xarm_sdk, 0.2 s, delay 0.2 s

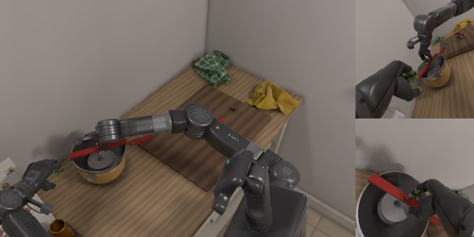R 710 -93 139, 4 -1 -100, 79 -62 4, 18, tips 16 28 124, 24 61 125, 7 61 125, -10 43 56, -22 42 50. L 708 137 215, 13 -45 -88, -25 85 -47, 22, tips 15 -28 124, 21 -65 126, 4 -65 125, -12 -66 122, -28 -68 109. Base. Camera 60 468 1125, 35 -60 -72, -86 -51 0
right.set_servo_cartesian([709.7, -92.8, 139.0, 177.7, -0.8, 51.9])
right.set_gripper_position(163)
right.move_thumb(16.1, 27.8, 124.0)
right.move_index(24.2, 61.0, 125.5)
right.move_middle(7.0, 61.3, 125.0)
right.move_ring(-10.1, 43.4, 55.6)
right.move_little(-21.9, 41.6, 50.5)
left.set_servo_cartesian([707.9, 136.7, 215.3, -152.2, 0.0, -163.8])
left.set_gripper_position(196)
left.move_thumb(15.1, -28.0, 124.3)
left.move_index(20.9, -65.5, 125.6)
left.move_middle(4.1, -64.9, 125.2)
left.move_ring(-12.1, -66.1, 122.0)
left.move_little(-27.7, -67.9, 109.5)
base.move(0.0, 0.0, 0.0)

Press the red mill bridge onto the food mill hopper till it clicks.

right.set_servo_cartesian([706.8, -93.6, 133.7, 177.7, -0.7, 51.9])
right.set_gripper_position(34)
right.move_thumb(18.4, 50.7, 116.9)
right.move_index(21.7, 47.6, 120.5)
right.move_middle(6.2, 52.3, 121.0)
right.move_ring(-10.2, 43.6, 55.4)
right.move_little(-21.4, 41.6, 50.4)
left.set_servo_cartesian([708.1, 136.8, 215.1, -152.2, 0.0, -163.8])
left.set_gripper_position(195)
left.move_thumb(15.5, -28.1, 124.3)
left.move_index(20.9, -66.1, 124.9)
left.move_little(-27.6, -67.9, 109.4)
